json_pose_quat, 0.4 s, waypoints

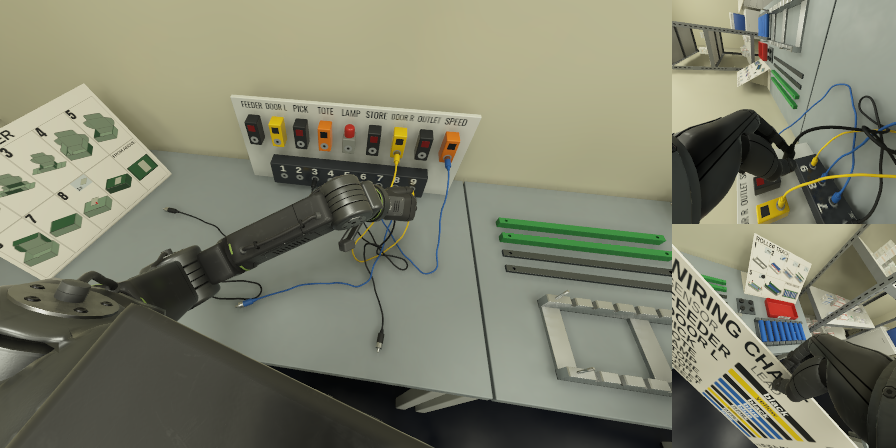R 288 -727 1272, -16 11 -98, 83 -52 -19, 0, tips 13 33 104, 18 43 105, 5 43 104, -11 41 101, -23 41 92. L 532 65 1035, 66 18 -72, -26 97 1, 2, tips 11 -29 104, 13 -50 105, 6 -38 52, -9 -36 47, -18 -35 43. Base. Head 23 54. Camera 120 25 1532, 53 23 -81, 39 -92 0
{"right": {"position": [0.288, -0.727, 1.272], "rotation": [0.086, -0.871, -0.483, 0.044], "gripper": 0.000, "thumb": [0.013, 0.033, 0.104], "index": [0.018, 0.043, 0.105], "middle": [0.005, 0.043, 0.104], "ring": [-0.011, 0.041, 0.101], "little": [-0.023, 0.041, 0.092]}, "left": {"position": [0.532, 0.065, 1.035], "rotation": [0.367, -0.121, 0.921, 0.052], "gripper": 0.002, "thumb": [0.011, -0.029, 0.104], "index": [0.013, -0.050, 0.105], "middle": [0.006, -0.038, 0.052], "ring": [-0.009, -0.036, 0.047], "little": [-0.018, -0.035, 0.043]}, "base": [0.000, 0.000, 0.000], "head": [0.400, 0.951]}

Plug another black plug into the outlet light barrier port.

{"right": {"position": [0.287, -0.726, 1.274], "thumb": [0.014, 0.062, 0.088], "index": [0.016, 0.022, 0.092], "middle": [0.004, 0.036, 0.100], "ring": [-0.010, 0.038, 0.099], "little": [-0.022, 0.041, 0.092]}, "left": {"position": [0.630, 0.032, 1.050], "rotation": [0.367, -0.119, 0.921, 0.047], "gripper": 0.000, "thumb": [0.013, -0.042, 0.100], "index": [0.015, -0.038, 0.101], "ring": [-0.008, -0.035, 0.047], "little": [-0.018, -0.034, 0.043]}}
